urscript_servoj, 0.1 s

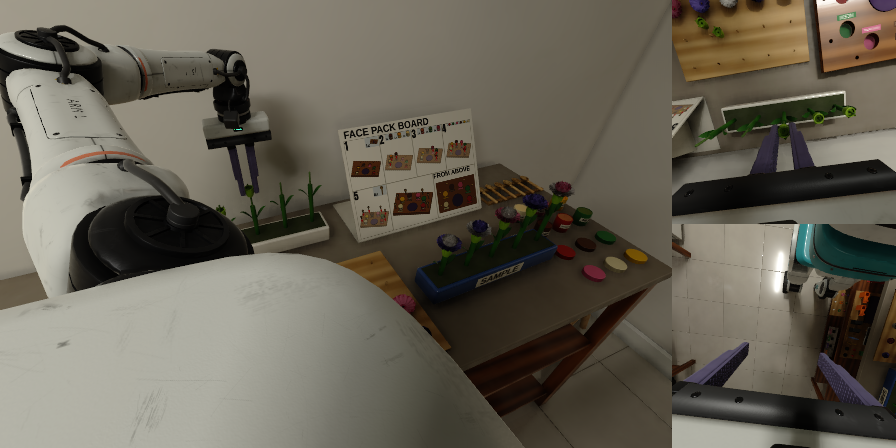R joints 99 42 -62 119 -66 115 -95, 331 -169 372, 0 0 -100, 0 100 0, 128. L joints 63 115 -82 70 -74 79 -135, 145 756 189, 0 0 -100, -100 -1 0, 19. Torso joints 403. Base. Head 69 39. Camera 101 80 603, 28 72 -63, 93 -36 0
servoj([1.7322, 0.7304, -1.0861, 2.0800, -1.1436, 2.0095, -1.6650]) # right
rq_move(0) # right
servoj([1.1023, 2.0006, -1.4250, 1.2161, -1.2883, 1.3758, -2.3638]) # left
rq_move(216) # left
set_torso([0.403])
set_base([0.000, 0.000, 0.0000])
set_head([1.2013, 0.6802])

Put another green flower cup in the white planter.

servoj([1.1045, 1.9972, -1.4390, 1.2147, -1.2848, 1.3639, -2.3647]) # left
rq_move(255) # left
